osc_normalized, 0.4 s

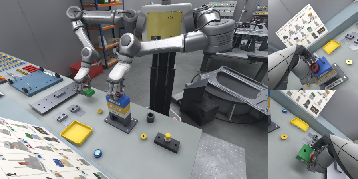R 506 -442 88, -1 1 -100, 97 -26 -1, 46, tips 13 19 134, 25 82 135, 6 82 136, -11 83 131. L 618 -158 200, 0 0 -100, -97 25 0, 47, tips 13 -19 134, 25 -82 135, 6 -83 135, -12 -84 131. Base. Camera 1070 83 570, -78 -26 -57, -30 95 -4

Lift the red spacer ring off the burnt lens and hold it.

[-0.021, -0.058, -0.318, 0.000, 0.000, 0.000, 0.39, 0.003, 0.010, -0.003, 0.001, -0.010, -0.001, 0.000, 0.000, 0.000, 0.000, -0.006, 0.000, 0.002, 0.001, -0.007, 0.000, 0.000, 0.000, 0.10, 0.000, 0.000, 0.000, 0.000, 0.000, 0.000, 0.000, 0.000, 0.000, 0.000, 0.000, 0.000, 0.000, 0.000, 0.000]
